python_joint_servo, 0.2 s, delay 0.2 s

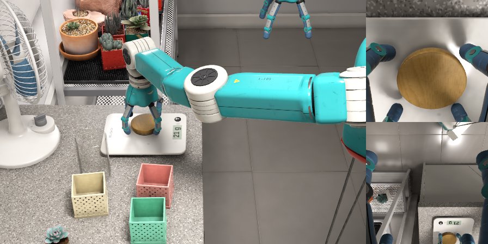R joints 93 19 -57 82 91 -107 -8, 419 19 276, 0 0 -100, 0 100 0, 126, tips 0 -73 123, 72 0 123, 0 72 123, -72 0 123. L joints 67 37 -59 42 -106 82 -75, 610 344 40, 2 1 -100, 0 -100 -1, 91, tips 0 53 123, 51 0 123, 0 -51 123, -51 0 123. Torso joints 554. Camera -390 1145 1029, 57 -54 -61, -70 -72 -2
right.servo_j([1.625, 0.325, -0.986, 1.436, 1.589, -1.861, -0.133])
right.gripper.move(0.126)
right.move_thumb(0.000, -0.073, 0.123)
right.move_index(0.072, 0.000, 0.123)
right.move_middle(0.000, 0.072, 0.123)
right.move_ring(-0.072, 0.000, 0.123)
left.servo_j([1.162, 0.651, -1.022, 0.737, -1.843, 1.432, -1.305])
left.gripper.move(0.091)
left.move_thumb(0.000, 0.053, 0.123)
left.move_index(0.051, 0.000, 0.123)
left.move_middle(0.000, -0.051, 0.123)
left.move_ring(-0.051, 0.000, 0.123)
torso.move(0.554)

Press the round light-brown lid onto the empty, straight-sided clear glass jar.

left.servo_j([1.156, 0.650, -1.023, 0.739, -1.845, 1.422, -1.302])
left.gripper.move(0.080)
left.move_thumb(0.000, 0.048, 0.123)
left.move_index(0.044, 0.000, 0.123)
left.move_middle(0.000, -0.044, 0.123)
left.move_ring(-0.044, 0.000, 0.123)
